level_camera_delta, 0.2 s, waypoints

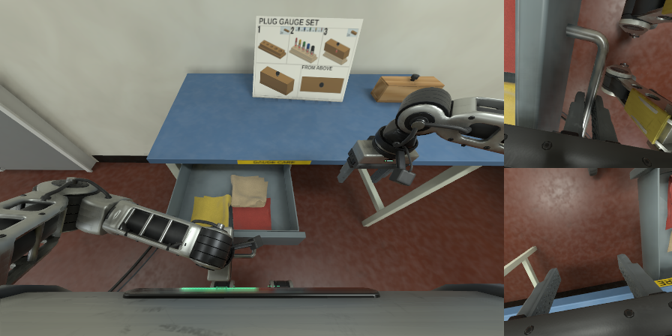R 287 383 242, 1 100 1, -100 1 1, 80. L -72 544 77, 0 100 8, -1 8 -100, 11. Base. Head 0 54. Camera 1319, 0 81 58, 100 0 0

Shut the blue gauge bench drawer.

R500500500 L500500501500500500489 E499500
